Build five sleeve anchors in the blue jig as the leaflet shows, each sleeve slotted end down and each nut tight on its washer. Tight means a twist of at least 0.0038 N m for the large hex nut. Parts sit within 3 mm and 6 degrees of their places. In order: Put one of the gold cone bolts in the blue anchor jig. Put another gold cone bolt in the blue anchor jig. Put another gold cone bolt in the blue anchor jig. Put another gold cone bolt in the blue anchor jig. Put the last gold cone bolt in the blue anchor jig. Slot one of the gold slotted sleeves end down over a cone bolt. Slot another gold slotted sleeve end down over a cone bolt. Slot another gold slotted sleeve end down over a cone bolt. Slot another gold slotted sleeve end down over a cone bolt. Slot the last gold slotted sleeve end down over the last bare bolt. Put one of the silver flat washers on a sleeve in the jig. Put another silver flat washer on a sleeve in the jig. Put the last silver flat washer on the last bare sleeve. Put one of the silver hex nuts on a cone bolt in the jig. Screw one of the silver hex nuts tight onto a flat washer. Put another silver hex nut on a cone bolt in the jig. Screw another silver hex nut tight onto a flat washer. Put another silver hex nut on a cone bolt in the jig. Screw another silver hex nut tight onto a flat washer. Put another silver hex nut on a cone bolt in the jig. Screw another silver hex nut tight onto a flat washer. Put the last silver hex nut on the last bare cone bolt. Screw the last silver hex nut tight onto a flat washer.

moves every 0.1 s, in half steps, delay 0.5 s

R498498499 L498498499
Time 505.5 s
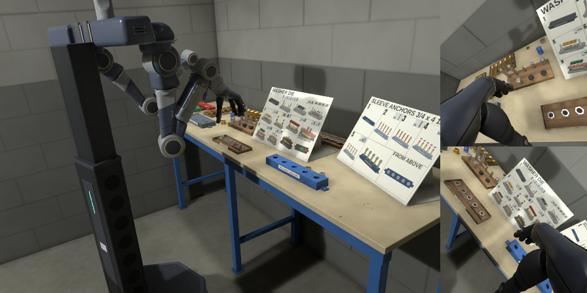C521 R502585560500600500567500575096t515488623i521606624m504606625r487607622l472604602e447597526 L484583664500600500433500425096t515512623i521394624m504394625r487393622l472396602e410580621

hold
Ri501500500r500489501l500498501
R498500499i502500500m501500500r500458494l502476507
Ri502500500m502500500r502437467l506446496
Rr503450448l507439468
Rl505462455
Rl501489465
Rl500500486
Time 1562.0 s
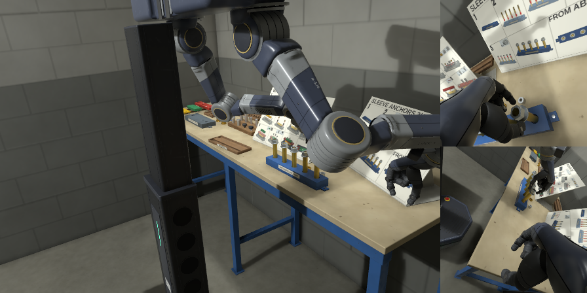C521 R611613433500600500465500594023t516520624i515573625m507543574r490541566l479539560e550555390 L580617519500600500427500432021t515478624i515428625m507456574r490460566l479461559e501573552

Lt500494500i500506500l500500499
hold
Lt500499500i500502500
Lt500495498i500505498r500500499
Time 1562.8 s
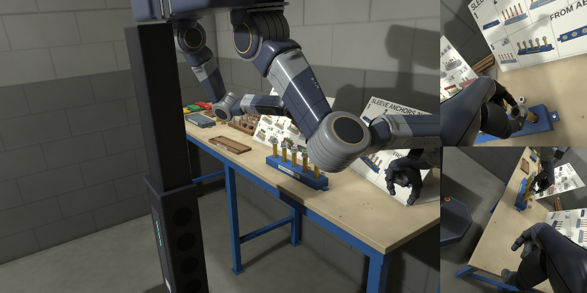C521 R611612432500600500465500594023t516520624i515573625m507543574r490541566l479539560e550555390 L580617519499600500427500432010t515471625i515435626m506456574r490460566l479461559e501573552

L496500501500558498500m500500497l501499498
L496500501500570500500m500500497r500500497l500500498e459502534
L498500500500578500500m500500497r500500497l500500498
L498500500498584500500e483478559
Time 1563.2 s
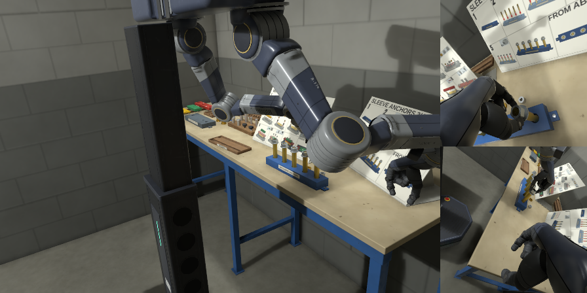C521 R611613432500600500465500594023t516520624i515573625m507543574r490541566l479539560e550555390 L580618519499600500424500435009t515470624i515436625m506456571r490460564l479461557e500573552

L496500501498586500500m500500497r500499497l500499498
L496500501500586500500
L496500501500584502500m500500497l500499498
L497502503499582502500
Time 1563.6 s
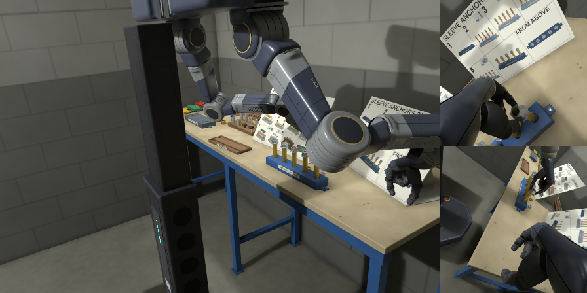C521 R610612433500600500465500594023t516520624i515573625m507543574r490541566l479539560e550555390 L580618519500600501403500477009t515470624i516436626m506456568r490460560l479460554e492574559

L497502503499580502500m500499498r500499499l500499499
L497500503499580502500
L496500501499582502500
L496502501498586500500r499498499
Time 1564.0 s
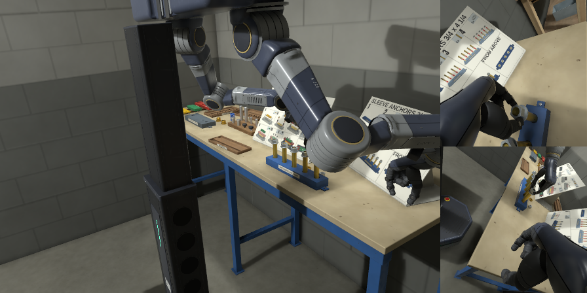C521 R611612433500600500465500594023t516520624i515573625m507543574r490541566l479539560e550555390 L580618518500600501409500541009t515470624i516436626m506456565r490459557l479459552e492566573

L496502499498588500500
L496500499500586502500
L496500499500586502500e582466446
L496500499500584502500
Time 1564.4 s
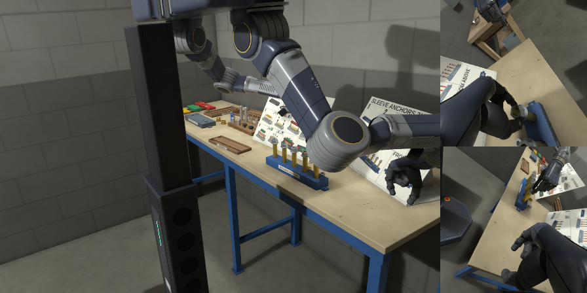C521 R611612432500600500465500594023t516520624i515573625m507543574r490541566l479539560e550555390 L580618519499600501449499586009t515470624i516436626m506455562r490459556l478458551e503553583

L496500499500574502500
L496500499500564502500
L496500499500554502500
L496500499500544502500t502491497i501510497
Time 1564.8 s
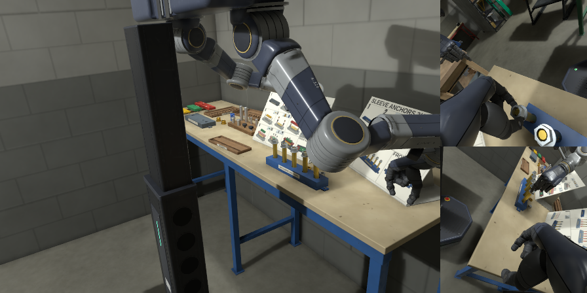C521 R611612432500600500465501594023t516520624i515573625m507543574r490541566l479539560e550555390 L580618519500600501512499599009t515470624i516436626m506455562r490457556l478458551e517549576

L496500499500526502500t500497499i500504499
Lt500501500i500499500
Lt499502500i500498500
L494498499502502500500t500503500i500497500
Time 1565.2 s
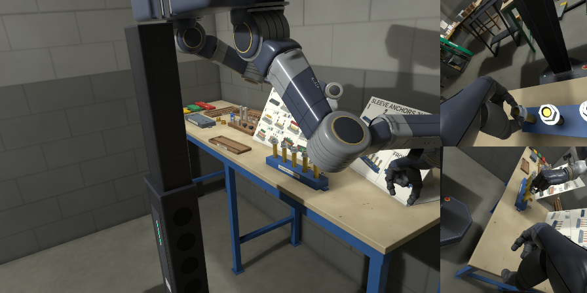C521 R611613432500600500465500594023t516520624i515573625m507543574r490541566l479539560e550555390 L580618519500600500561500579009t515470624i516436626m506455562r490457556l478458551e530543563

Lt500504500i500496500
L496498499t500509500i500491500m500501505r500501502l500501501
Lm500501506r500502506l501502505
Lm500500506r500501505l500502504
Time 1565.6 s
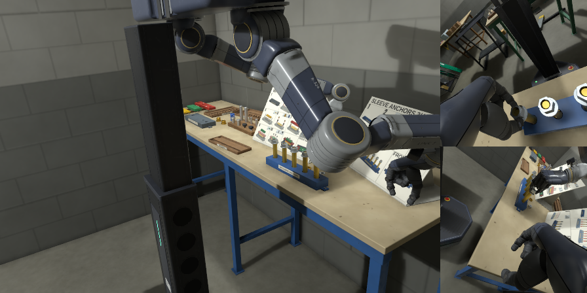C521 R611613432500600500465500594023t516520624i515573625m507543574r490541566l479539560e550555390 L580618519500600500573500569012t515471624i515434626m506455562r490457556l478458551e535541556

Lm500500506r500501503l501501506
Lt501501500m500500505r500502504
Lm500501504l501501504
L496498501500496500500m500500502l500500502
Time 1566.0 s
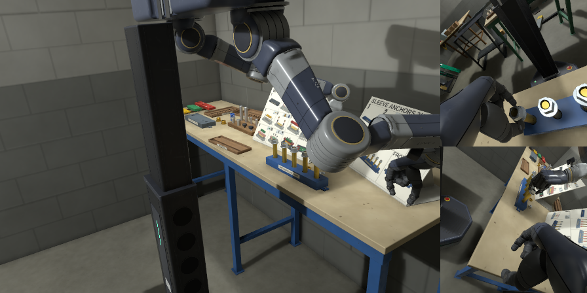C521 R611612433500600500465500594023t516520624i515573625m507543574r490541566l479539560e550555390 L580618519500600500573500568021t514478624i515428626m506456565r490458557l478459551e535541556

L496498501500474500500r500500502l500500501e489502525
L496498499500450500500m500500501
L494498501500430500500r500499501
L494498501500416498500e431532576
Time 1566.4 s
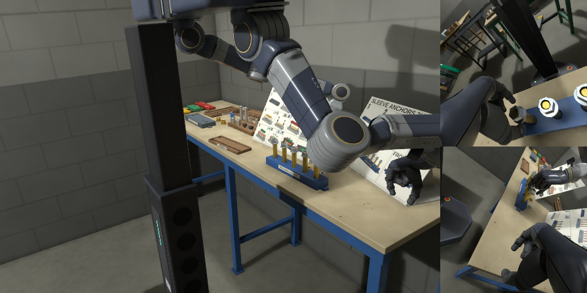C521 R611612432500600500465500594023t516520624i515573625m507543574r490541566l479539560e550555390 L580618519500600500573500568026t515481624i515425626m506456572r490460563l479461558e535541556

L496498501500408498500
L496498501500406500500e419530558
L498498500500406500500
L498500499500408500500
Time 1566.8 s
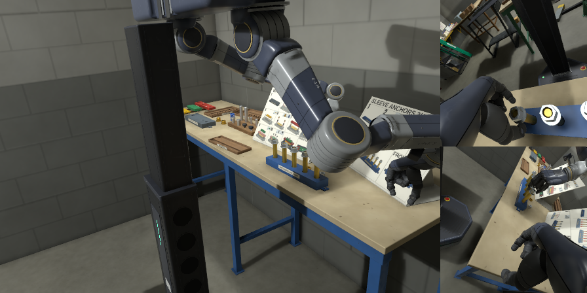C521 R611613432500600500465500594023t516520624i515573625m507543574r490541566l479539560e550555390 L580618519499600501546500589026t515481624i515425626m506457574r490460566l479461560e528544566

L496500499500412498500e433534514
L498498499500418498500
L498498499500418500500e451544483
L498500499500416500500
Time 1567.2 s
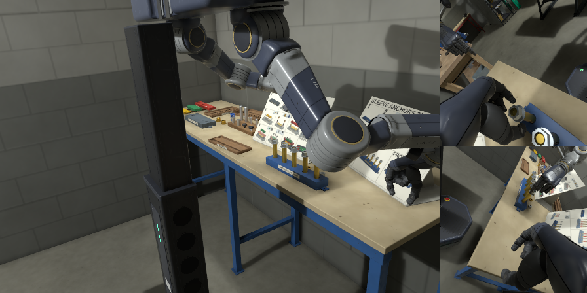C521 R610612433500600500465500594023t516520624i515573625m507543574r490541566l479539560e550555390 L580618519499600501485499599025t515481624i515425626m506457574r490460566l479461560e515549577

L500500500502414500500
L499500502502408500500
L497500503502402500500
L497502503502400500500e510534422
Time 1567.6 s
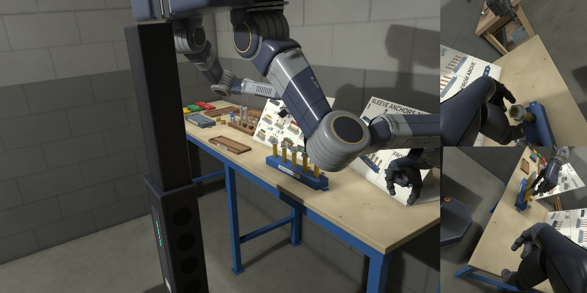C521 R611612432500600500465500594023t516520624i515573625m507543574r490541566l479539560e550555390 L580618518499600500422499563025t515481624i515425626m506457574r490460566l479461560e497558580

L497504503502404501500t500497500i500504500
L497502505502412501500i500504499
L495502503502424501500t500498500i500503500
L494500501504454501500t500498500i500503500
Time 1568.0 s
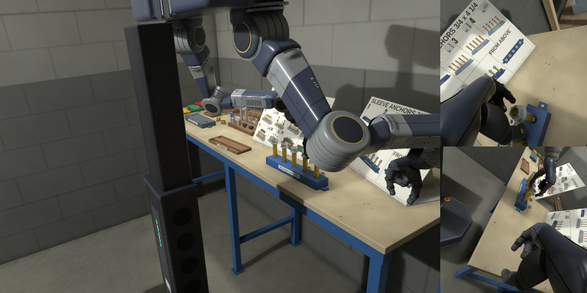C521 R611612433500600500465500594023t516520624i515573625m507543574r490541566l479539560e550555390 L580617518500600499400500508025t515481624i515425626m506457574r490460566l479461560e490569569

L496500501502484501500t500494499i500507499m500500498r500500499l500500498
Lt500499500i500501500m500499500r500500501l501500500
Lm500500501r500500501l500500501
Lr500500501l500500501
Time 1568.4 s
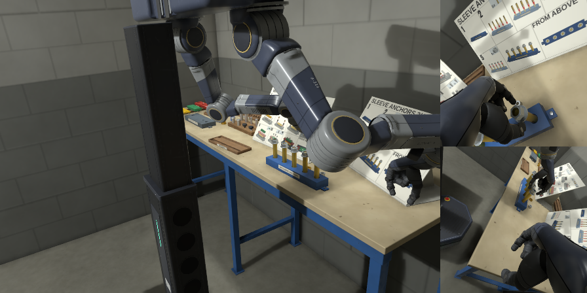C521 R611613432500600500465500594023t516520624i515573625m507543574r490541566l479539560e550555390 L580617519500600499422500437021t515479624i515428625m506457574r490460566l479461560e498574552

hold
Lt500496500i500505500
Lt500495500
Li500505500
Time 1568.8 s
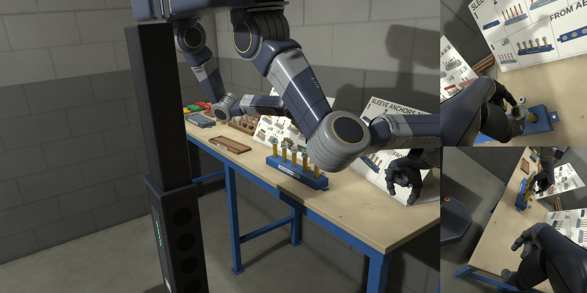C521 R610612433500600500465500594023t516520624i515573625m507543574r490541566l479539560e550555390 L580617519500600500427500432018t515477624i515430625m506456574r490460566l479461559e500573551

Lt500496500i500505500
Lt500497500i500505500
Lt500496500i500503500
L496500501500508500500t500498500i500504499
L496502501500526500500t500493498i501508497m500500498r500500498l500500498e481504517
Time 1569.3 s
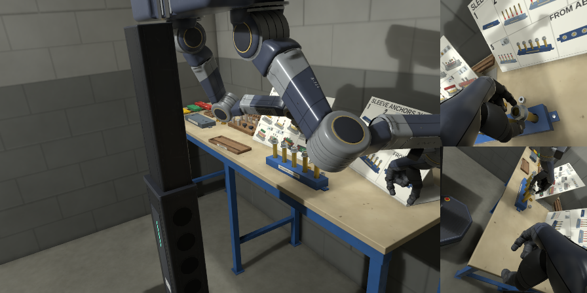C521 R611613432500600500465500594023t516520624i515573625m507543574r490541566l479539560e550555390 L580618519499600500427500432013t515474624i516433626m506457574r490460566l479461560e500573551

L496502501500546500500t501489497i502512496m500500497r500500497
L496502501500562500500m500500497r500500497l501500497
L496500501498572500500t501488497m500500497r500500497e455500535
L496500501498580500500i501511497m500500497r500500497l501499497
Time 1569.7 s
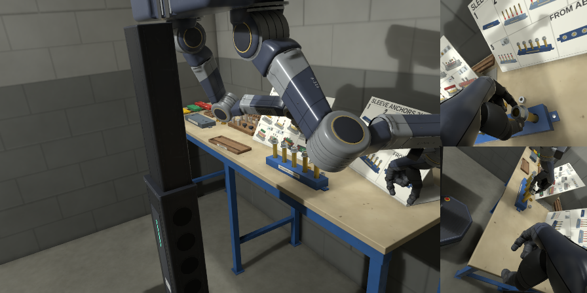C521 R611612433500600500465500594023t516520624i515573625m507543574r490541566l479539560e550555390 L580618519499600500427500432010t515472624i515436626m506457574r490460566l479461560e500573551

L496500501500584500500m500500497r500500497e484478561
L496500501500586500500
L496502501498586500500t501489497m500500497r500499497l500500498
L496502501498584500500
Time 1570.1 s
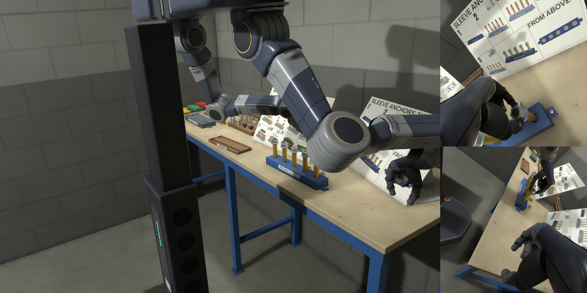C521 R611612432500600500465500594023t516520624i515573625m507543574r490541566l479539560e550555390 L580618519499600501409500459009t515471624i516437625m506457572r490460564l479461558e493575556

L497502503499582502500m500500497r500499497l500500498
L497502503499582502500
L497502503499582502500m500500497r500499498l500499498
L496502501499584502500
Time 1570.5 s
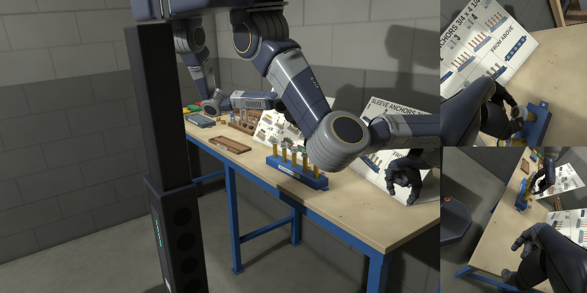C521 R611612433500600500465500594023t516520624i515573625m507543574r490541566l479539560e550555390 L580618518500600501404499529009t515471624i515437625m506457568r490460560l479460554e491567573

L496500501498586500500
L496500501498588500500m500498499r500498499l500499500
L498500499500588502500e581468452
L498500499500586502500
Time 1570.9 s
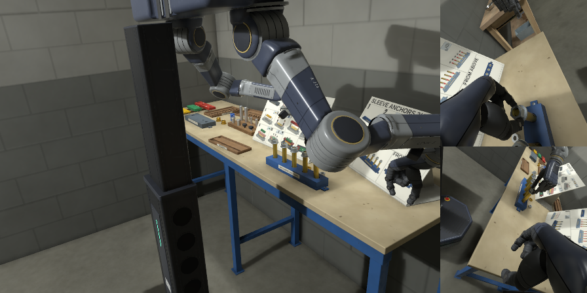C521 R611612433500600500465500594023t516520624i515573625m507543574r490541566l479539560e550555390 L580618519500600501434499575009t515471624i515437625m506457565r490459557l479460552e500556581

L496500499499580502500
L496500499499570502500
L496500499500562500500
L496500499502552500500
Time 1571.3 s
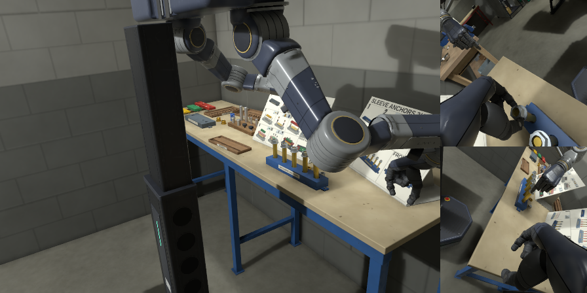C521 R611612432500600500465500594023t516520624i515573625m507543574r490541566l479539560e550555390 L580618519500600501492499600009t515471624i515437625m507456563r490458556l478459551e513550577

L496500499502538501500t500493498i501508498
L496500499500520502500t500498500i500502500
Lt500501500i500499500
Lt500502500i500498500
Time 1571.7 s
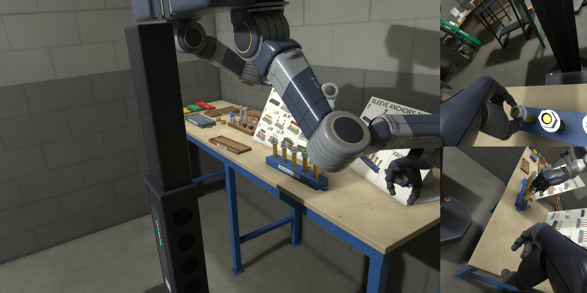C521 R611613432500600500465500594023t516520624i515573625m507543574r490541566l479539560e550555390 L580618519500600500555500584010t515471624i515437625m507455562r490457556l478458551e531543562

Lt500503500i500497500
Lt500505500i500494500m500500501r500501501l500500501
Lt500509500i500491500m500502504r500502504l501502503
Lt500507500m500501506r500501503l501503504
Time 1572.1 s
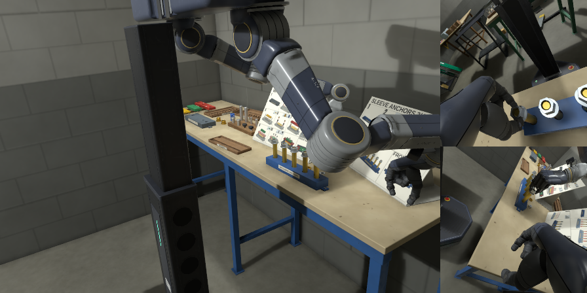C521 R611612432500600500465500594023t516520624i515573625m507543574r490541566l479539560e550555390 L580618519500600500572500569010t515471624i515437626m507455562r490457556l478458551e534541556

Lm500500506r500502506l500501504
Lm500500506r500501504l500501503
Lm500501505r499500504
Lm500501504r500500502l500500502
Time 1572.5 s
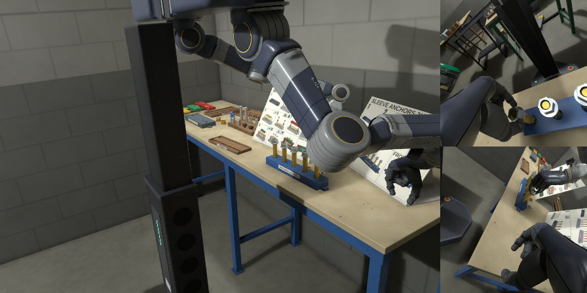C521 R611612433500600500465500594023t516520624i515573625m507543574r490541566l479539560e550555390 L580618519500600500573500569016t515474624i515433626m507455563r490457556l478458551e534541555

L496498501500492500500r500500502l500500502e500494508
L496496501500468500500r500500502
L496496501500444500500r500500502l501500502
L494498501500424500500
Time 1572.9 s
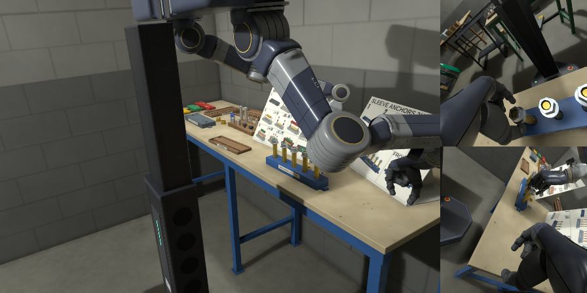C521 R611612432500600500465500594023t516520624i515573625m507543574r490541566l479539560e550555390 L580618519500600500573500569025t515481624i515425626m507456570r490459562l478460556e535541555

L494500501500412498500e427532573
L496500501500408498500
L496498501500406500500
L496498499500408500500e426526544
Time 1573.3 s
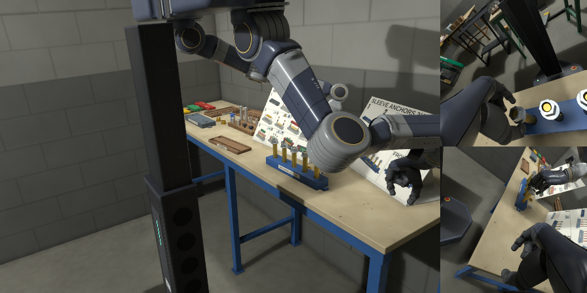C521 R611613432500600500465500594023t516520624i515573625m507543574r490541566l479539560e550555390 L580618519500600500565500576025t515481624i515425626m507457574r490459565l478461558e533541559

L498498499502410500500
L498500500500414500500
L498500499500420498500
L496498499500422498500
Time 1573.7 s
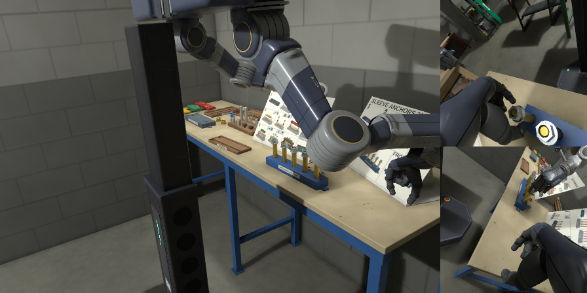C521 R611612433500600500465500594023t516520624i515573625m507543574r490541566l479539560e550554390 L580618519500600501506499600025t515481624i515425626m507457574r490459566l479461560e517548575

L496498499500420500500
L498498500500416500500
L500500502502408500500
L500500502502402500500
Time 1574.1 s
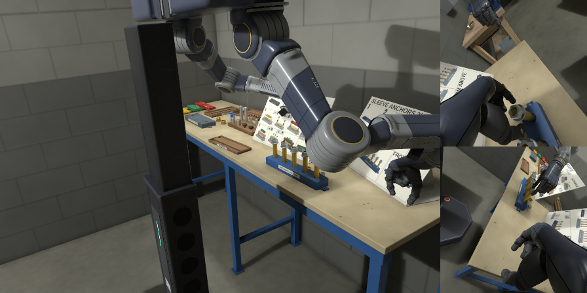C521 R611612432500600500465500594023t516520624i515573625m507543574r490541566l479539560e550555390 L580618519499600501442498581025t515481624i515425626m507457574r490459566l479461560e503553582

L497502503502402500500e512538419
L495504503504404501500t500496500i500504500
L497502505504412501500i500505499
L497502503502426501500t500497500i500503500
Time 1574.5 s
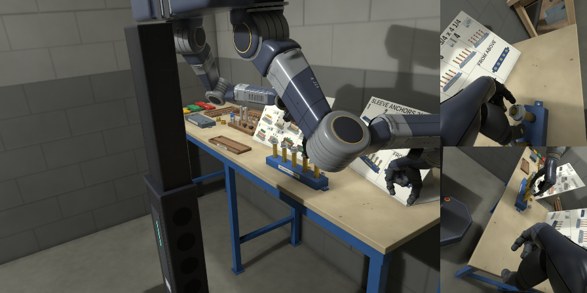C521 R611612433500600500465500594023t516520624i515573625m507543574r490541566l479539560e550555390 L580618518499600500406499533025t515481624i515425626m507457574r490459566l479461560e493565575

L496500501502458500500t500497500i500503500
L496500501502486500500t501494499i501507499m500500498r500500498l500500498
L494500501t500499500i500499500m500500501r500501500l500501500e509494504
Lt500502500i500498500m500500501
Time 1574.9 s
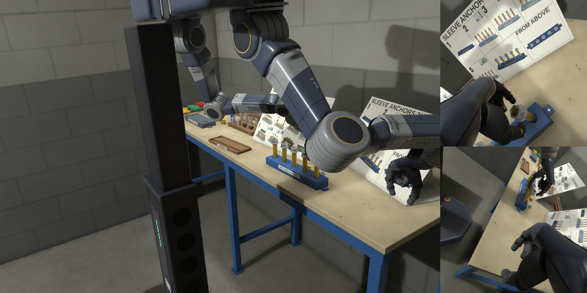C521 R610612432500600500465500594023t516520624i515573625m507543574r490541566l479539560e550555390 L580618518500600500408500461024t515481624i515426626m507457574r490459566l479461560e494574558

Lr500500501l500500501
Lt500497500i500504500
hold
hold
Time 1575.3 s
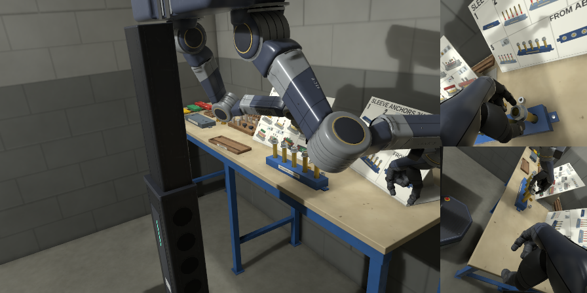C521 R611613432500600500465500594023t516520624i515573625m507543574r490541566l479539560e550555390 L580618519500600501427501431017t515476624i515432625m507457573r490459566l479461559e501573552

Lt500496500i500504500
Li500504500
Lt500497500i500505500
L496498501500504500500t500499500i500502499
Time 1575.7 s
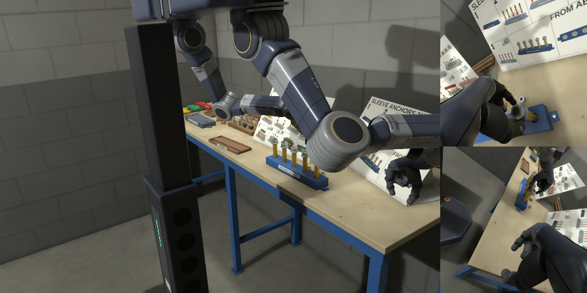C521 R611613433500600500465500594023t516520624i515573625m507543574r490541566l479539560e550555390 L580618519500600501427500431016t515475624i516432625m507457574r490460566l479461560e501573553

L498500500500520500500t500495499i500506498m500500498r500500499l500500499
L498502500498538500500t500490497i501509497m500500497r500500497l501500497
L496500501498556500500t501489497i502510497m500500497
L494500501500568500500t501489497i502511497m500500497r500500497l501499497e457502535
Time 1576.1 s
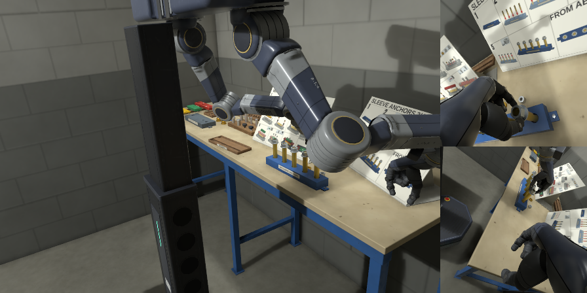C521 R611612432500600500465500594023t516520624i515573625m507543574r490541566l479539560e550555390 L580618519500600501427500432011t515472624i515435626m507457574r490460566l479461560e501573553

L496500501500576500500m500500497r500500497l500500497
L498500500500584500500m500500497r500500497e479480558
L496500501498586500500m500500497r500500497l500500498
L497500503498586500500
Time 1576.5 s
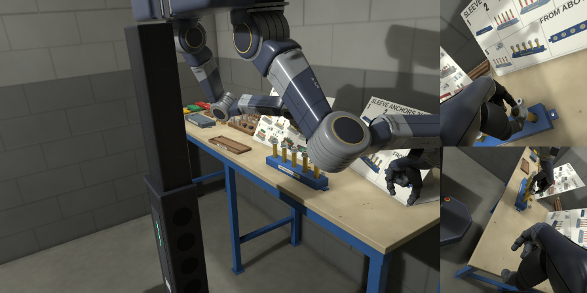C521 R611613432500600500465500594023t516520624i515573625m507543574r490541566l479539560e550555390 L580618518499600500418500443010t515471624i515436625m507457573r490460565l479461558e498573555

L496500501498584500500m500500497r500499497l500499498e541430581
L497502503499580502500
L497502503500578502500m500500497l500499498
L497500503500578500500m500499498r499499498
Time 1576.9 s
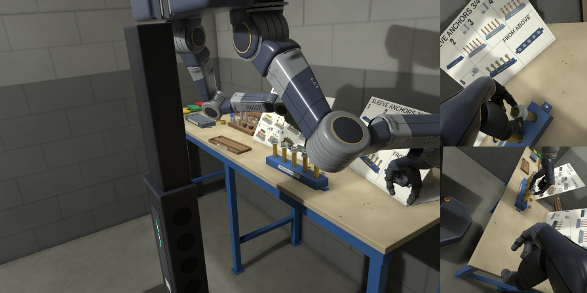C521 R610612433500600500465500594023t516520624i515573625m507543574r490541566l479539560e550555390 L580618518500600501400499506009t515471624i516437625m507456569r490460560l479461555e490570568

L496500501499580502500
L498502500499584502500
L498502500499586502500
L496500499499588502500
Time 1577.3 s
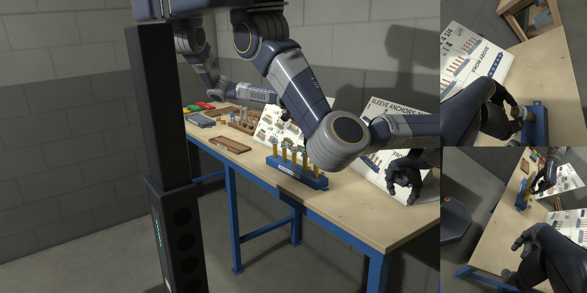C521 R611612433500600500465500594023t516520624i515573625m507543574r490541566l479539560e550555390 L580618519500600501419499558009t515470624i516437625m507456566r490459558l479460553e497558581

L495500497498588500500
L496500499500584500500e578470439
L496500499500576502500
L496500499500568502500
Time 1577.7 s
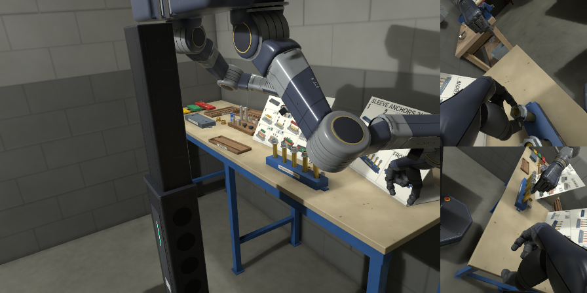C521 R611612432500600500465500594023t516520624i515573625m507543574r490541566l479539560e550555390 L580618519500600501467499594009t515470624i516437625m507456564r490458556l478459551e509550581

L493500497500558502500
L494500499500548502500t502491498i501510498m500499499r500499500l500499500
L496500499500532502500t501496499i501505499
Lt500501500i500500499m500501500r500501500l500501500
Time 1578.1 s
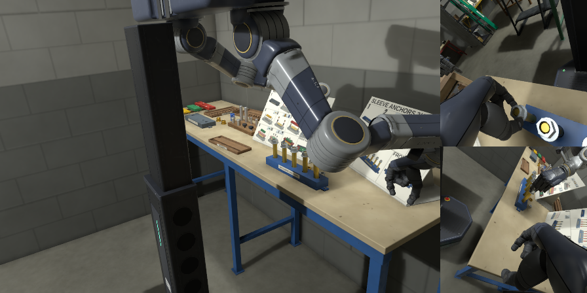C521 R611612433500600500465501594023t516520624i515573625m507543574r490541566l479539560e550555390 L580618519501600500531500595009t515470624i516437625m507455564r490458556l478459551e524545571

Lt499502500i500498500m500501501r500501500l500501500
Lt500503500i500497500
Lt500503500i500496500
Lt500508500i500492500m500500503r500501502l501500502
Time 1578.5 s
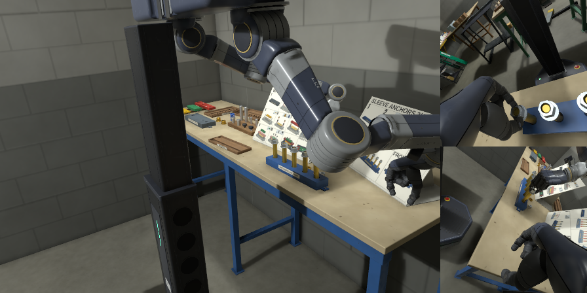C521 R611612432500600500465500594023t516520624i515573625m507543574r490541566l479539560e550555390 L580618519500600500571500571009t515470624i515437625m507455563r490458556l478459551e535541556

Li500492500m500500506r500501504l501501503
L496496499m500501507r500499505
Lt500503500m499500506r500500506l501501505
Lm499500504
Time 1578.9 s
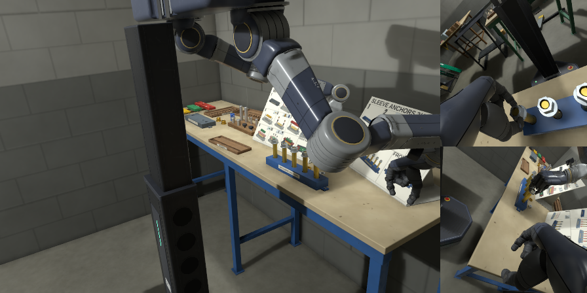C521 R611612433500600500465500594023t516520624i515573625m507543574r490541566l479539560e550555390 L580619519500600500573500569013t515473624i515434625m507456564r490459556l478459551e535541556

L496498501500484500500m500500503r500501503l500500504
L496498501502458500500m500500502r500500502l500500502e476508547
L496498501502434500500l500500502
L494498501500418498500r500500501
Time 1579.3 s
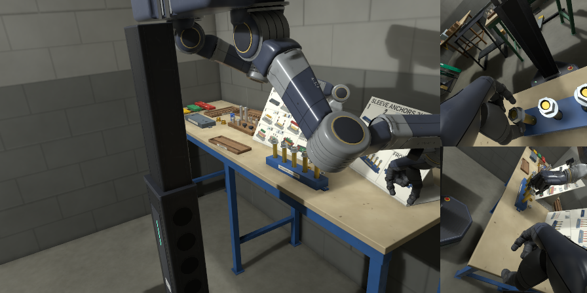C521 R611612432500600500465500594023t516520624i515573625m507543574r490541566l479539560e550555390 L580618519499600500573500569024t515480624i515426625m507456569r490459560l478460554e535541555

L496498501500410498500e423530574
L496498501500406498500
L498498500500406498500
L498500499500408500500e431518539
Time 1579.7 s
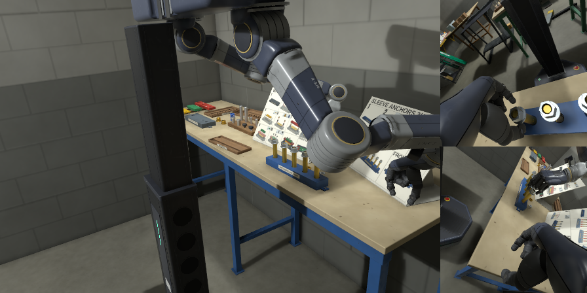C521 R611613432500600500465500594023t516520624i515573625m507543574r490541566l479539560e550555390 L580618519499600501561500579025t515481624i516425625m506456574r490460565l479461559e532542561

L496500499500412500500e437526521
L498500499500418498500
L498498499500422498500e451538491
L498498500500422500500
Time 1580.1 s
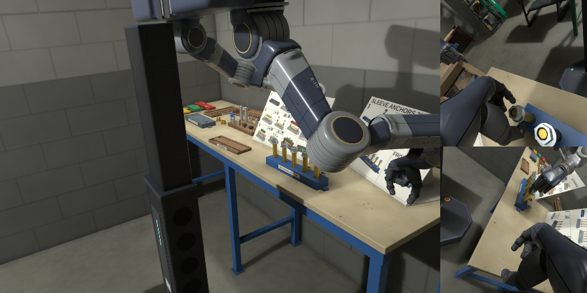C521 R611612433500600500465501594023t516520624i515573625m507543574r490541566l479539560e550555390 L580618519500600501499499600026t515481624i516425625m506456574r490460566l479461560e516548577

L498500500500418500500
L499500502502412500500
L499500502502406500500
L499500502502402500500e494548413
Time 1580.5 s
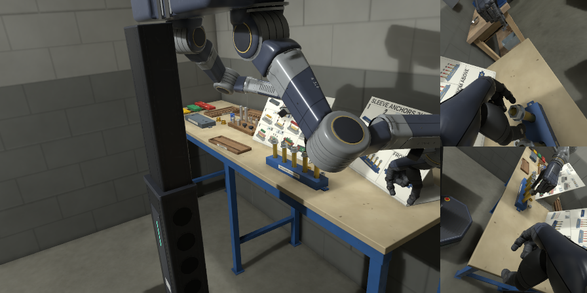C521 R611612432500600500465500594023t516520624i515573625m507543574r490541566l479539560e550555390 L580618519500600501431499573026t515481624i516425625m506456574r490460566l479461560e499556582

L497502503502402501500
L495504503502406501500e547508446
L495504503502416501500t501495500i500504500m500500499r500500499l500500499
L497500503504438499500t500498500i499501500m500500501r500500501l500500499
